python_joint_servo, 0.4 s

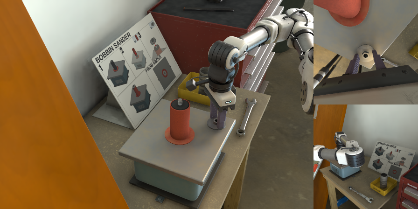R joints 72 91 -80 147 -81 94 -150, 510 8 168, 0 0 -100, 71 -70 0, 39. Torso joints 605. Base. Camera 250 823 877, 40 -69 -61, -88 -48 -3
arm.servo_j([1.248, 1.592, -1.399, 2.559, -1.414, 1.647, -2.618])
arm.gripper.move(0.039)
torso.move(0.605)
base.move(0.000, 0.000, 0.000)

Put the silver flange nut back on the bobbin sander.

arm.gripper.move(0.000)
